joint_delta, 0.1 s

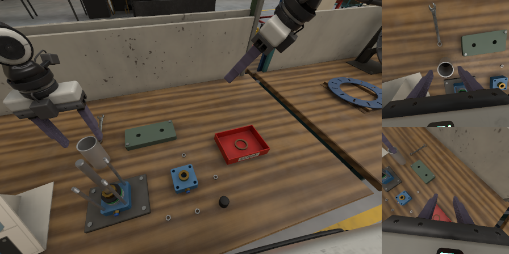R joints 123 58 -109 99 -69 66 -6, 539 -226 259, 35 35 -87, 70 -71 0, 50. L joints 107 45 -106 96 102 -85 54, 485 235 134, 0 0 -100, 9 -100 0, 80. Torso joints 367. Base. Camera 147 -16 494, 66 -14 -74, -20 -98 0

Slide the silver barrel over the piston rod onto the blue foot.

L489499489504491518503500 B500500500
